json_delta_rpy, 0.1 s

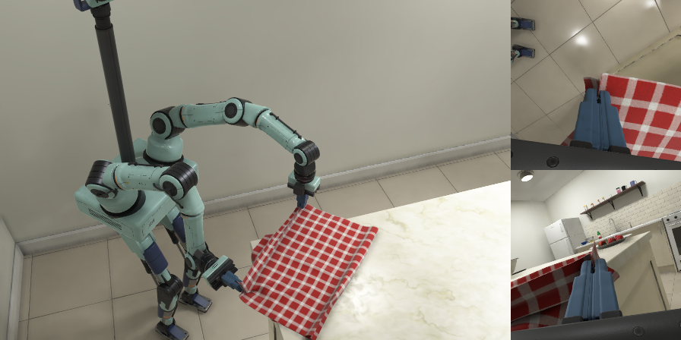R 529 -254 926, 91 -29 28, -26 -95 -17, 2. L 547 128 936, -5 -1 -100, 100 0 -5, 2. Camera 1092 -1016 2235, -40 63 -67, 86 50 -4

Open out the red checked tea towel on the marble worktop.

{"right": {"grip": 0.00}, "left": {"grip": 0.00}}
